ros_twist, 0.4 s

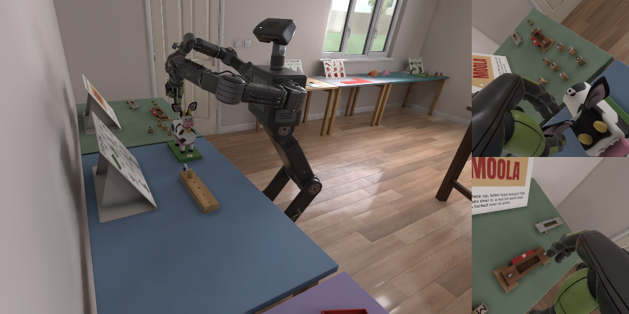R 449 -516 331, 6 -7 -100, 64 -76 9, 76, tips 15 1 124, 24 92 125, 6 92 125, -10 41 66, -22 39 60. L 479 -55 271, 3 -2 -100, -3 100 -2, 27, tips 15 -26 124, 24 -67 126, 7 -67 125, -10 -41 65, -22 -40 58. Base. Camera 617 1206 650, -29 -84 -46, -95 30 6

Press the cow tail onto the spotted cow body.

right_twist: {linear: {x: 0.000, y: -0.001, z: 0.000}, angular: {x: 0.00, y: 0.00, z: 0.00}}
right_gripper: {position: 0.076}
right_thumb: {thumb_x: 0.000, thumb_y: 0.000, thumb_z: 0.000}
right_index: {index_x: 0.000, index_y: 0.000, index_z: 0.000}
right_middle: {middle_x: 0.000, middle_y: 0.000, middle_z: 0.000}
right_ring: {ring_x: 0.000, ring_y: 0.000, ring_z: 0.000}
right_little: {little_x: 0.000, little_y: 0.000, little_z: 0.000}
left_twist: {linear: {x: -0.004, y: 0.076, z: 0.124}, angular: {x: -0.01, y: 0.02, z: 0.40}}
left_gripper: {position: 0.027}
left_thumb: {thumb_x: 0.000, thumb_y: 0.000, thumb_z: 0.000}
left_index: {index_x: 0.000, index_y: 0.000, index_z: 0.000}
left_middle: {middle_x: 0.000, middle_y: 0.000, middle_z: 0.000}
left_ring: {ring_x: 0.000, ring_y: 0.000, ring_z: 0.000}
left_little: {little_x: 0.000, little_y: 0.000, little_z: 0.003}
cmd_vel: {linear: {x: 0.000, y: 0.000}, angular: {z: 0.000}}
